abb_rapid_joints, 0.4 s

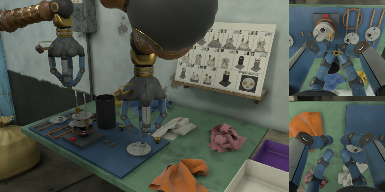R joints 76 61 -116 114 52 -81 2, 510 -326 170, 0 0 -100, 71 71 0, 30, tips 0 -25 179, 24 0 179, -1 25 179, -25 0 179. L joints 41 50 -98 116 51 -101 29, 511 51 258, -1 0 -100, -71 70 1, 10, tips 0 13 179, 15 1 178, 1 -16 179, -15 0 179. Torso joints 621. Base. Camera -64 -776 540, 74 58 -33, 61 -79 0
T_ROB_R: MoveAbsJ [76.0,60.5,-116.0,113.5,52.2,-80.9,2.4], vmax, fine, tool0;
T_ROB_R: g_MoveTo 29.9;
T_ROB_R: Set_thumb [0.0,-24.6,178.6];
T_ROB_R: Set_index [24.4,0.1,178.6];
T_ROB_R: Set_middle [-0.6,24.9,178.6];
T_ROB_R: Set_ring [-24.6,-0.4,178.6];
T_ROB_L: MoveAbsJ [41.5,50.4,-97.7,116.4,51.1,-101.3,29.3], vmax, fine, tool0;
T_ROB_L: g_MoveTo 9.7;
T_ROB_L: Set_thumb [0.0,13.5,178.9];
T_ROB_L: Set_index [14.9,0.6,178.3];
T_ROB_L: Set_middle [0.8,-15.8,179.3];
T_ROB_L: Set_ring [-14.8,-0.1,179.5];
Set_torso [621.3];
Set_base [0.0,0.0,0.0];

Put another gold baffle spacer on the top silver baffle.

T_ROB_R: MoveAbsJ [76.1,60.6,-116.0,113.8,52.2,-81.0,2.5], vmax, fine, tool0;
T_ROB_R: Set_index [24.5,0.0,178.6];
T_ROB_R: Set_middle [-0.6,25.7,178.2];
T_ROB_R: Set_ring [-24.7,-0.4,178.6];
T_ROB_L: MoveAbsJ [29.1,52.8,-92.6,111.4,53.9,-100.7,35.0], vmax, fine, tool0;
T_ROB_L: g_MoveTo 0.0;
T_ROB_L: Set_thumb [0.0,7.3,176.0];
T_ROB_L: Set_index [7.1,0.3,173.9];
T_ROB_L: Set_middle [0.3,-5.5,174.2];
T_ROB_L: Set_ring [-3.6,0.0,173.4];
Set_torso [620.4];
